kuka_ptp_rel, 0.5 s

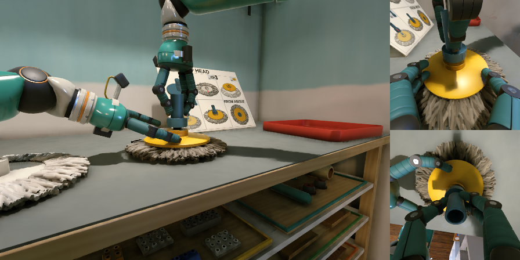R joints -45 145 84 81 -70 88 -66, 560 -261 98, 1 0 -100, 24 -97 0, 20, tips 0 -20 145, 12 15 146, -12 19 146. L joints 92 23 -47 74 -81 45 -140, 558 -224 47, 0 -93 -36, -100 4 -9, 100, tips 0 60 145, 12 -57 147, -12 -57 147. Torso joints 330. Base. Camera 165 -51 111, 82 -55 -14, -56 -83 0

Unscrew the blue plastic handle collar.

R: PTP_REL {A1 -2.43, A2 -0.05, A3 4.13, A4 -0.42, A5 -1.58, A6 2.16, A7 -56.94}
R: GRIP(4.7)
L: PTP_REL {A1 0.20, A2 0.05, A3 0.02, A4 0.05, A5 -0.03, A6 0.05, A7 0.18}
L: GRIP(97.2)
L: SET_thumb({thumb_x 0.0, thumb_y -1.0, thumb_z 0.4})
L: SET_middle({middle_x 0.0, middle_y -0.9, middle_z 0.8})
SET_torso({t1 -1.4})
